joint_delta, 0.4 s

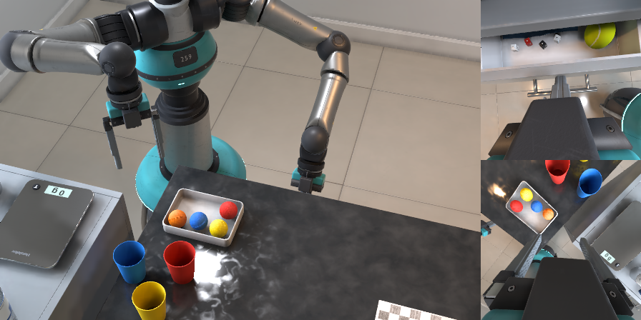R joints 135 53 -114 97 -70 93 -132, 424 -247 940, 19 -3 -98, -14 -99 0, 80. L joints 62 46 -92 90 68 -40 3, 476 130 556, 33 -34 -88, -71 -70 0, 0. Torso joints 27. Camera 1386 -457 1923, -63 29 -72, 45 89 -3

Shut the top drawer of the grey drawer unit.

L500421513411519531480500
